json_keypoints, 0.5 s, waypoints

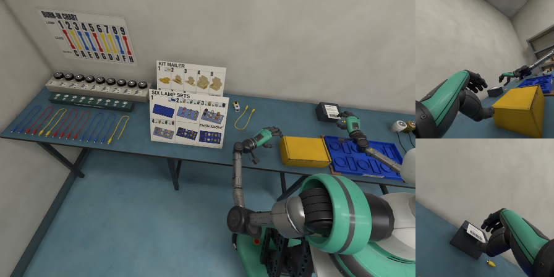R 696 -222 906, 76 6 -64, 64 5 77, 31, tips 15 24 124, 21 70 125, 4 70 125, -13 71 122, -28 73 109. L 455 196 951, 29 -79 -53, -47 37 -80, 49, tips 15 -14 124, 21 -78 125, 4 -79 125, -12 -79 122, -28 -81 109. Base. Camera -142 527 1746, 58 2 -82, 10 -99 5
{"right": {"points": [604.7, -229.4, 982.8, 679.9, -223.4, 886.0, 712.8, -220.9, 925.4], "thumb": [15.2, 23.6, 124.4], "index": [21.0, 69.7, 125.2], "middle": [4.2, 70.2, 125.0], "ring": [-12.6, 71.0, 121.9], "little": [-27.7, 72.6, 109.4]}, "left": {"points": [419.8, 290.8, 1015.5, 438.5, 208.3, 923.6, 470.8, 182.7, 979.2], "thumb": [14.6, -14.3, 124.1], "index": [21.4, -78.3, 125.4], "middle": [4.1, -78.7, 125.1], "ring": [-12.3, -79.3, 121.5], "little": [-27.7, -81.0, 108.8]}, "base": [0.0, 0.0, 0.000]}

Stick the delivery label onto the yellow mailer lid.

{"right": {"points": [621.6, -232.0, 963.3, 697.6, -226.4, 867.0, 730.3, -224.3, 906.9], "thumb": [15.3, 23.3, 124.5], "index": [21.0, 69.8, 125.0], "little": [-27.6, 72.9, 109.3]}, "left": {"points": [419.9, 291.1, 1015.4, 438.5, 208.5, 923.5, 470.9, 183.0, 979.1], "thumb": [14.6, -13.9, 124.1], "index": [21.4, -78.5, 125.4], "middle": [4.1, -78.6, 125.0], "ring": [-12.2, -78.9, 121.5], "little": [-27.6, -81.2, 108.8]}}
